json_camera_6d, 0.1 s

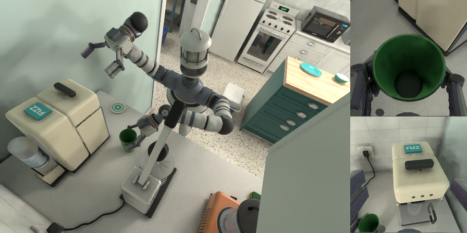R -275 -176 545, -60 77 -21, -80 -55 24, 120. L -227 111 746, -81 57 16, -44 -76 48, 72. Camera 782, 18 -60 -78
{"right": {"position": [-0.275, -0.176, 0.545], "rotation": [-0.067, -0.315, -0.947, -0.797, -0.555, 0.241], "gripper": 0.120}, "left": {"position": [-0.227, 0.111, 0.746], "rotation": [-0.394, -0.315, -0.863, -0.439, -0.761, 0.478], "gripper": 0.072}}

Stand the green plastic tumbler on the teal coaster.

{"right": {"position": [-0.275, -0.176, 0.545], "rotation": [-0.067, -0.315, -0.947, -0.797, -0.555, 0.241], "gripper": 0.120}, "left": {"position": [-0.225, 0.096, 0.744], "rotation": [-0.395, -0.317, -0.862, -0.435, -0.762, 0.480], "gripper": 0.067}}
